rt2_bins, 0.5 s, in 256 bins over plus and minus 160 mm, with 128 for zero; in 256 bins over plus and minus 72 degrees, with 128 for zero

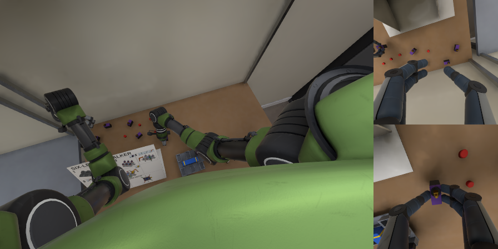R 408 27 63, 5 0 -100, 98 -21 5, 15, tips 0 -16 145, 12 16 146, -12 16 146. L 511 361 325, -2 -4 -100, 40 92 -5, 31, tips 0 25 146, 12 -24 147, -12 -24 147. Base. Camera 89 -16 1006, 36 -12 -93, -32 -95 0

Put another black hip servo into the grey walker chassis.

0 64 104 157 128 128 58 254 128 128 128 128 128 128 128 127 128 128 128 128 128 128 128 192 128 128 128 128 128 128 128 128 128 128 128 128
